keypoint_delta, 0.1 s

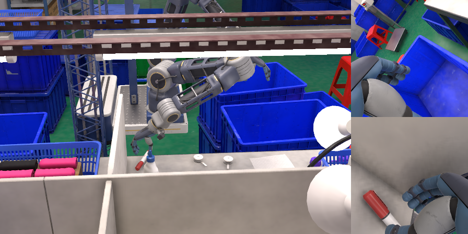R -135 918 1455, 0 100 0, -98 0 21, 38, tips 13 14 105, 18 65 105, 3 65 106, -11 65 102. L 358 739 1778, 0 100 0, -100 0 -6, 81, tips 13 10 103, 18 -89 104, 3 -89 105, -11 -90 102. Camera 980, 0 46 89, 100 1 0

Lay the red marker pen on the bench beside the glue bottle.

R495518513499499496502499507t500500499i500500500m500500500r500500500 L500500500
